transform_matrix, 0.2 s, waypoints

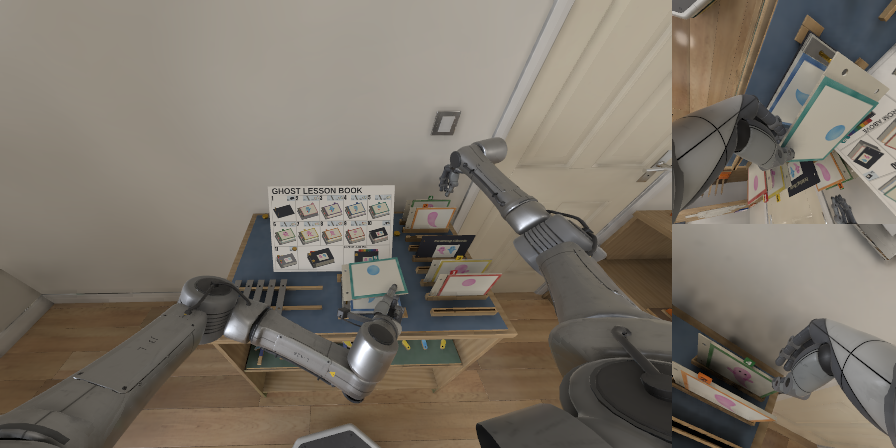R 781 -595 976, 0 0 -100, 98 -18 0, 19, tips 16 33 134, 24 68 136, 7 68 135, -11 69 131. L 442 -248 906, 78 -63 3, 5 11 99, 0, tips 17 -41 134, 25 -58 136, 7 -58 134, -11 -46 60. Base. Head -12 41. Camera 138 -21 1466, 73 -15 -67, -20 -98 0
right matrix: 0.182 0.983 0.000 0.781 0.983 -0.182 0.000 -0.595 0.000 0.000 -1.000 0.976; gripper: 0.019; thumb: 0.016 0.033 0.134; index: 0.024 0.068 0.136; middle: 0.007 0.068 0.135; ring: -0.011 0.069 0.131
left matrix: 0.630 0.048 0.775 0.442 0.769 0.105 -0.631 -0.248 -0.111 0.993 0.030 0.906; gripper: 0.000; thumb: 0.017 -0.041 0.134; index: 0.025 -0.058 0.136; middle: 0.007 -0.058 0.134; ring: -0.011 -0.046 0.060
base: 0.000 0.000 0.000
head: -0.205 0.724

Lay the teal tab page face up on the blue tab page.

right matrix: 0.182 0.983 0.000 0.781 0.983 -0.182 0.000 -0.596 0.000 0.000 -1.000 0.977; thumb: 0.016 0.033 0.135
left matrix: 0.630 0.046 0.775 0.442 0.769 0.104 -0.631 -0.248 -0.110 0.993 0.030 0.906; thumb: 0.019 -0.058 0.127; index: 0.023 -0.046 0.130; middle: 0.006 -0.052 0.132
